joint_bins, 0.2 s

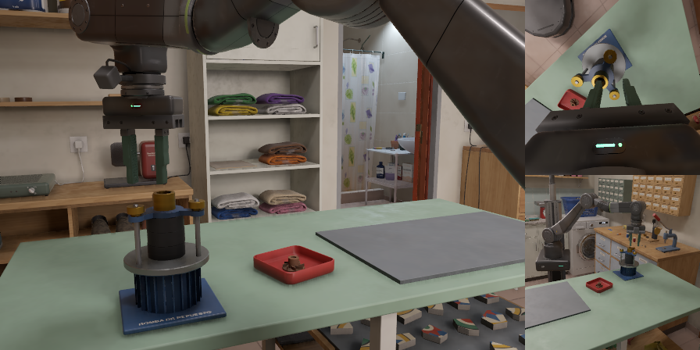R joints -55 56 26 0 97 65, 507 537 213, 0 0 -100, 17 98 0, 37. Torso joints 430. Camera -165 350 318, 99 1 -16, 1 -100 -1

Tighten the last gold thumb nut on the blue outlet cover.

125 124 135 128 125 103 86 128
